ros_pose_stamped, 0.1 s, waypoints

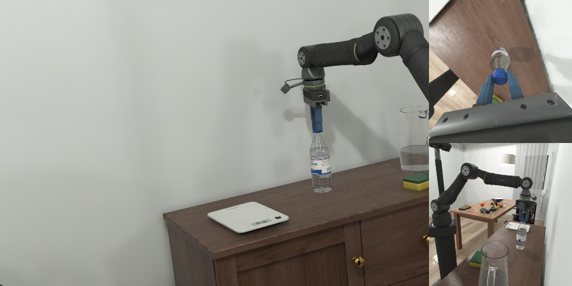R 496 532 1015, 1 1 -100, 87 49 1, 30. Camera -1491 32 1421, 90 39 -20, 37 -92 -12
pose: {position: {x: 0.4955, y: 0.5317, z: 1.0154}, orientation: {x: 0.503, y: 0.864, z: 0.005, w: 0.001}}
gripper: {position: 0.0304}

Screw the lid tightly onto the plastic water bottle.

pose: {position: {x: 0.4955, y: 0.5318, z: 0.9961}, orientation: {x: 0.563, y: 0.826, z: 0.001, w: 0.000}}
gripper: {position: 0.0000}
